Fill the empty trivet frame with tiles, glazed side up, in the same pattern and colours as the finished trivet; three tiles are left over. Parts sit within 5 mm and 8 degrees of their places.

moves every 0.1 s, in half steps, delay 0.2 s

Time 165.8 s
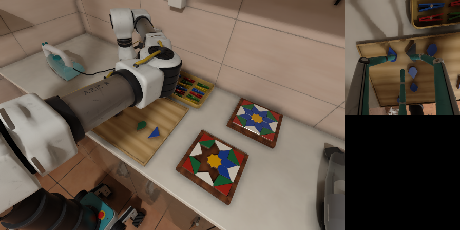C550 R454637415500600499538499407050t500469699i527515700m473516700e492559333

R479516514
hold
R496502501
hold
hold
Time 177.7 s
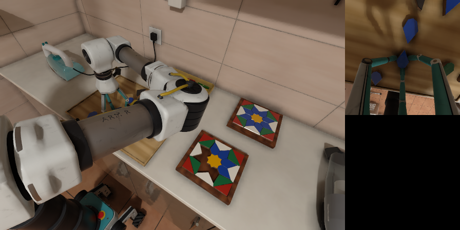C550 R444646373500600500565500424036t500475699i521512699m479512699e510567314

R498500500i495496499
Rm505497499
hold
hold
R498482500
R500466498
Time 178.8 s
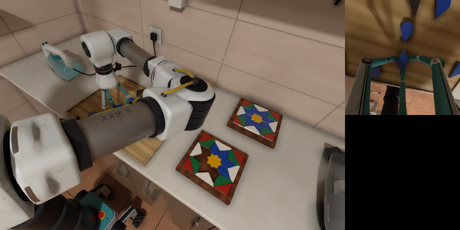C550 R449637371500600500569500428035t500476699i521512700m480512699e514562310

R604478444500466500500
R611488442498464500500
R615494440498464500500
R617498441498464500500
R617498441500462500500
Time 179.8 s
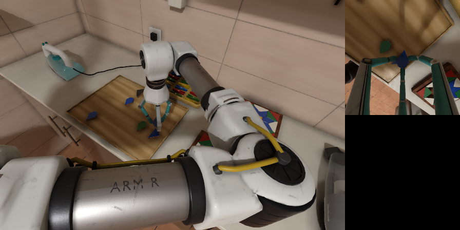C550 R501633345500600500597500476035t500476699i521512700m480512699e532554265

R615498440500464498500
R615500440500464498500
R613504440500464498500
R606510445500464500500
R595514451500468500500
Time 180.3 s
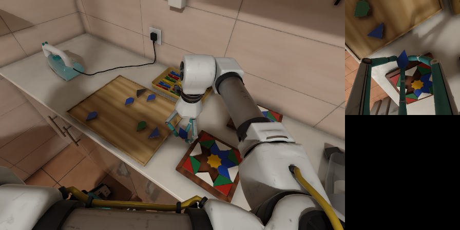C550 R524633334500600500600500501035t500476699i521512700m480512699e532551246

R577516460500474498500
R559516468500480498500
R536512480
R521508488498492498500
hold
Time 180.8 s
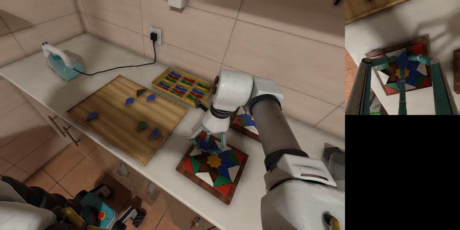C550 R542638325500600500598500520035t500476699i521512700m480512699e531551238

R500500498
R496498499500500500500
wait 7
R496500501
R496504501
R496508501i495495498m505496498
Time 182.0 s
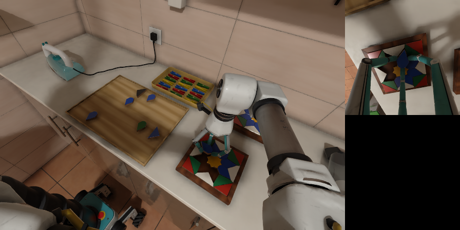C550 R543638325501600499598500521035t500476699i521512700m480512699e531551238

R496508499
R496506499
R496504499
R496502499
R496502499
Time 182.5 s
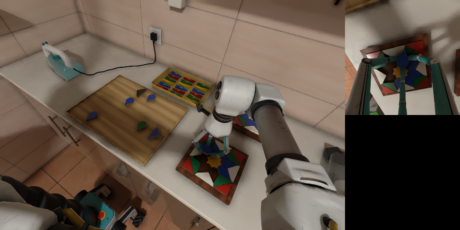C550 R542640325501600499598500521035t500476699i521511699m480512699e531552238

hold
hold
R498498500500502500500
hold
hold
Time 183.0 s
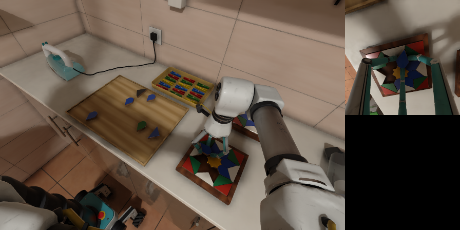C550 R542641325501600500598499521035t500476699i521511699m480512699e531552238

R496496499t500503499i496497499m503497499
Rt500501500i499499500m501499500
R496494499t500499500i501500500m499500500
R496492501t500499500i501501500m499501500
R496488501t500498500i502501500m498501500
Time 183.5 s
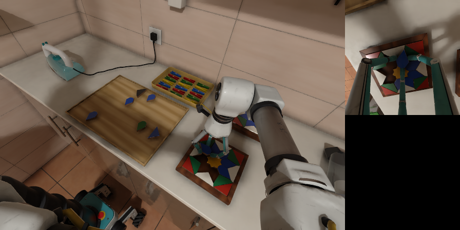C550 R542641325501600500598500521037t500475699i522512699m479512699e531552238

R498486502t500498500i502501500m498502500
R498482500t500498500i503501500m497502500
R498482500t500498500i502502500
R498484500m498501500
hold
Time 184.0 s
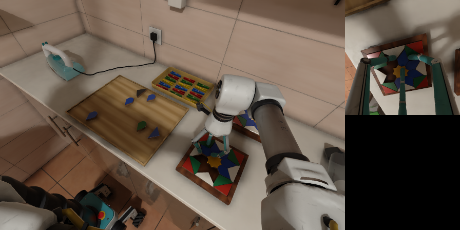C550 R542638325501600500598500521044t500472699i525513699m476514699e531551238

hold
hold
R488488510t500498500i502501500m498501500
R475478526
R458474547500502500500e507494540
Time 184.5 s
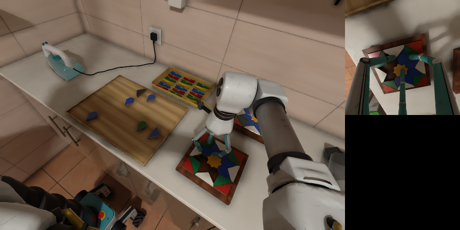C550 R542637326500600500598500521048t500470699i526515700m474515699e531551238

R445476565500506500500
R433482583500508500500
R425486596500508500500
R419490603500506500500
R417494604500508500500
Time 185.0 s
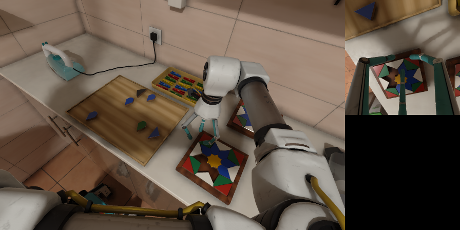C550 R531633340500600499599500517049t500469699i527515700m473516699e533551252

R415496602500508500500
R417498602502508500500
R419498603502508500500
R419500603502508498500e473506609
R419500603500508498500e467504612
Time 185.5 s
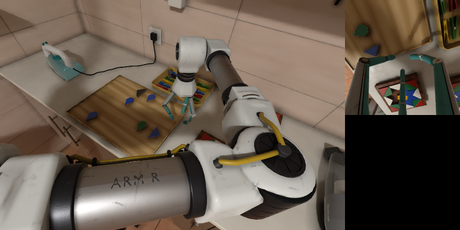C550 R512633365500600499599500510050t500469699i527515700m473516699e530554276

R417500604500506498500e461504607
R417504604502508500500e453510609
R417506602502508500500e448510602
R423514593
R429520582502506500500
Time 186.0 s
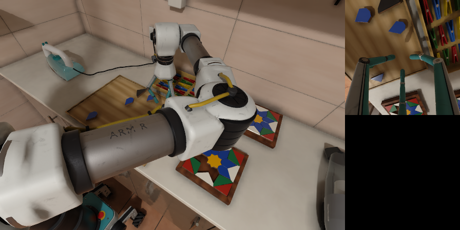C550 R496634386500600499600500505050t500469699i527515700m473516699e521555301

R443524566
R458524551502504498500
R474522532
R484516517500502498500
R491508506
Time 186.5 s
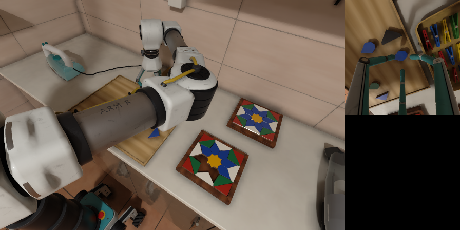C550 R484639400500600499600500502050t500469699i527515700m473516699e511558316

hold
hold
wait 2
R498506500
R496516499
R496524497
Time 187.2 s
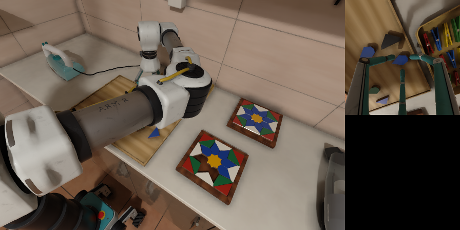C550 R484640401500600499600500501050t500469699i527515700m473516699e509559317

R496524499t500503500i497499500m502498500
R496520499t500505500i496498500m504497500
R496514499t500505500i496498500
Rt500505500i496497500m504498500
R498502500t500505500i496497500m504498500
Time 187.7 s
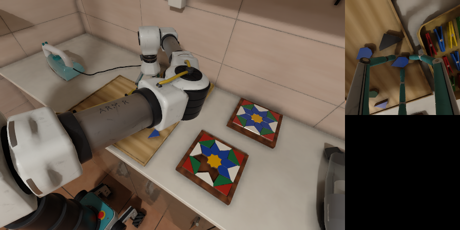C550 R483645401500600499600500501043t500473699i524514699m476514699e509561317

Rt500505500i496498500m504498500
R498498500t500501500i499500500m501500500
Rt500505498i494497498m506496498
R498496500i493496498m507496498
R498482500t500506499i492495498m508495498
R499464496
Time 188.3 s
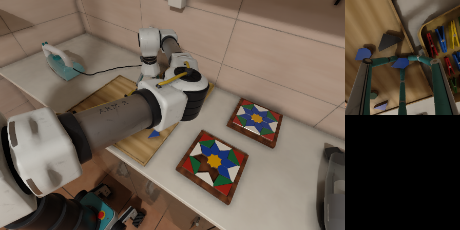C550 R483646401500600499600500501035t500477699i521512699m479512699e509561317

R505448485502506500500
R514444468500512500500t500506498
R530450447500520500500
R542458427500526500500
R556470407500534500500
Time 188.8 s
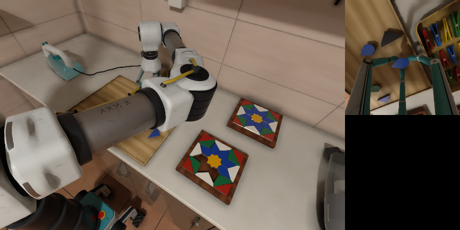C550 R486637397500600500600500495034t500477699i521512700m479512700e513557312

R565480394500538502500
R570488389498542502500
R570494387498542502500
R568496387498542500500
R569496385498542500500
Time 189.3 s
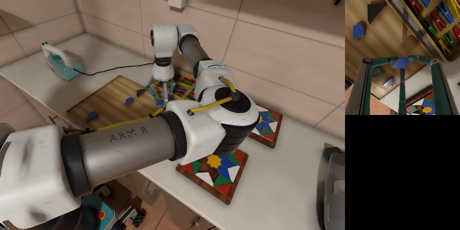C550 R501633375500600500594500467034t500478699i521512700m479512700e526555289

R568496387498542500500
R568496387498542500500
R568496387498542500500
R566496386500544500500
R568498387500544500500
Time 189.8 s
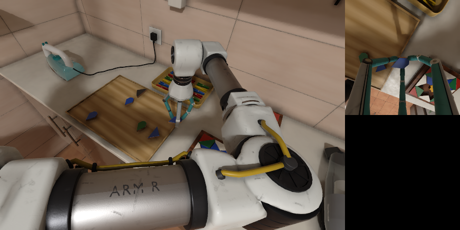C550 R517633350500600500579500439034t500478699i521512700m479512700e532554262

R568502387500542500500
R565510394498538500500t500505499i492497498
R557514405498534500500
R545516425498528500500
R535516444498522500500
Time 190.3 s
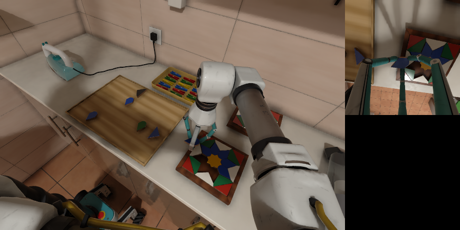C550 R533635324500600500555500416035t500478699i520512700m479512700e531551238

R521514465498514500500
R512510480500510500500
R502506490i492496498m509496498
hold
hold
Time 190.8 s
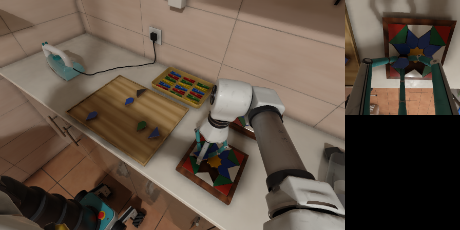C550 R537638318500600500547500412035t500478699i520512700m479512700e529551231

R498496500
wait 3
R498502502
R498506502
R498510502
R498508502
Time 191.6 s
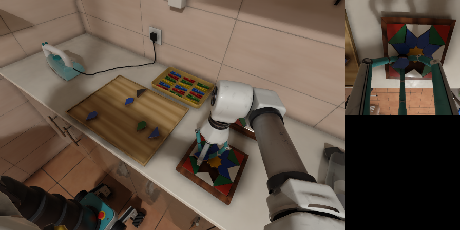C550 R537638318500600500547500412035t500478699i520512700m479512700e530551231

R496508501
R496506501
hold
R498500500
hold
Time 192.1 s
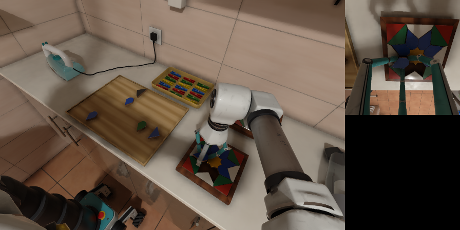C550 R537641318500600500547500412035t500478699i520512700m479512700e530551231

hold
R496500499
R496502499t500503499i494497498m507497498
R496500499t500501500i498499500m502499500
Rt500499500i501500500m499500500
R498498500t500499500i501501500m498501500
R498496500t500498500i502501500m498501500
R498492500t500498500i502502500m498502500
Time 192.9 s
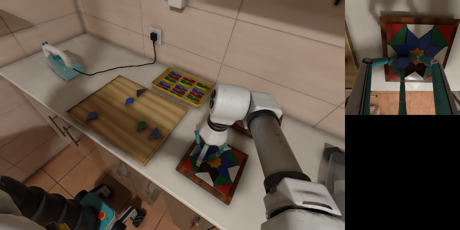C550 R537641318500600500547500412036t500476699i521512700m478513700e530552231

R496486499t500496500i504503500m496503500
R496482499t500496500i503502500m497502500
R496480499
hold
Rm501499500
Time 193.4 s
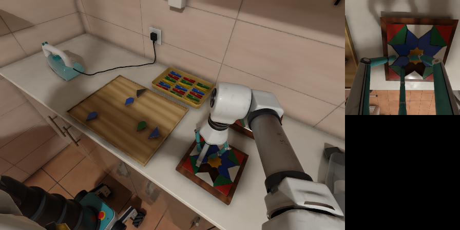C550 R537639318500600500547500412047t500471699i525515700m474515700e530551231

hold
hold
R480486506500496500500t500498500i502500500m498501500
R463476513500492500500m498501500e503492507
R436470526500486500500e506490522
R414474537500484500500e508498534
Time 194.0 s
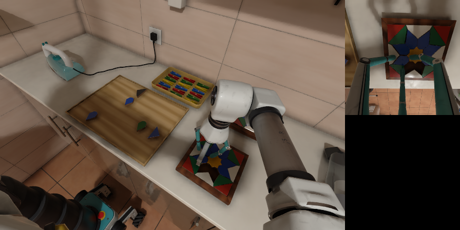C550 R536637319500600500548500412048t500470699i526515700m474515700e530551231

R392482545500478500500e509504547
R378488550500476500500
R372492553500474500500
R370494555500474500500
R370496555500472500500
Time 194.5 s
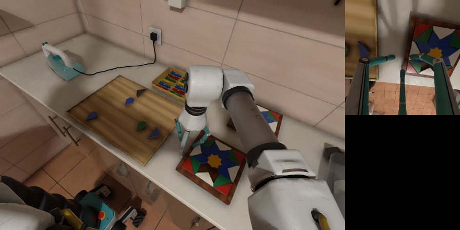C550 R513633329500600500562500421050t500469699i527515700m473516700e532551243

R368498554500472500500
R368498554500472500500
R368498554500472500500
R368498554500474502500e482516617
R368498554500474502500e475512619
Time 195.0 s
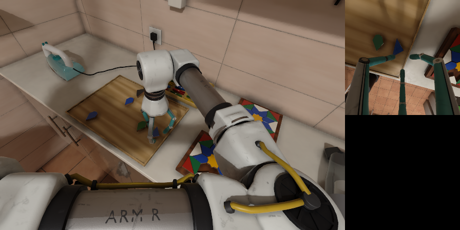C550 R488633340501600500576499434050t500469699i527515700m473516700e532556267

R368498554500474500500e466510624
R368496554500472500500
R368496554500472500500
R370498555502472500500
R370502555502472500500
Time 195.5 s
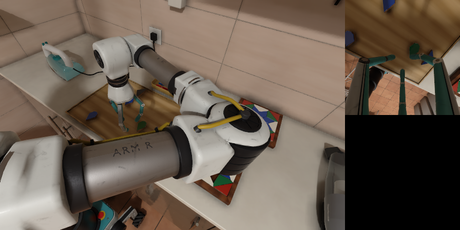C550 R459633352500600499587499451050t500469699i527515700m473516700e523558296

R372508553502474500500
R379514548500476502500
R390520544500478502500
R410524536502482500500
R432526528502486500500
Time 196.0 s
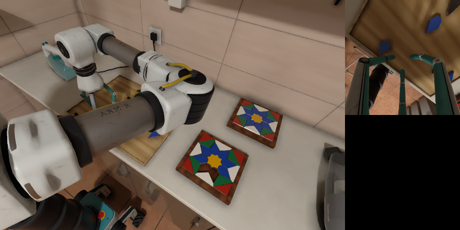C550 R432634363500600499595499470050t500469699i527515700m473516700e505562320

R456522516502490500500
R474516509
R487508504
hold
hold
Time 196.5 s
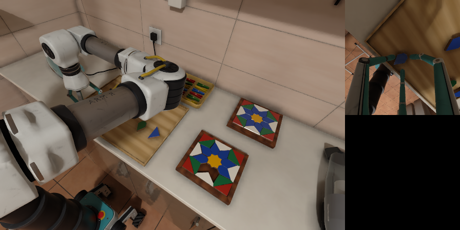C550 R420639368500600499598500478050t500469699i527515700m473516700e498565327

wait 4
R498500500
hold
hold
R498508500
R498518500
R498526500
